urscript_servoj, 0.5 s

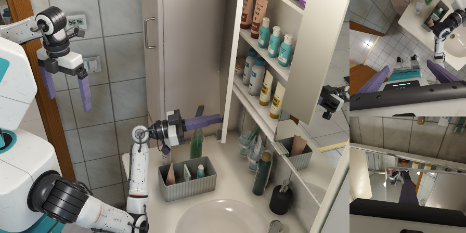R joints 28 16 -11 115 -64 -76 44, 543 -456 423, 52 -83 21, 85 53 0, 0. L joints 136 -2 -75 67 -49 114 -95, 299 -58 518, 0 0 -100, 0 -100 0, 128. Torso joints 393. Camera -334 -760 1170, 69 36 -63, 47 -88 0
servoj([0.4851, 0.2845, -0.1932, 2.0083, -1.1107, -1.3299, 0.7685]) # right
rq_move(255) # right
servoj([2.3649, -0.0429, -1.3132, 1.1778, -0.8508, 1.9919, -1.6507]) # left
rq_move(0) # left
set_torso([0.393])

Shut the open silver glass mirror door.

servoj([0.5482, 0.4239, -0.0567, 1.7798, -0.9398, -1.1214, 0.8804]) # right
servoj([2.3648, -0.0423, -1.3134, 1.1799, -0.8505, 1.9916, -1.6496]) # left
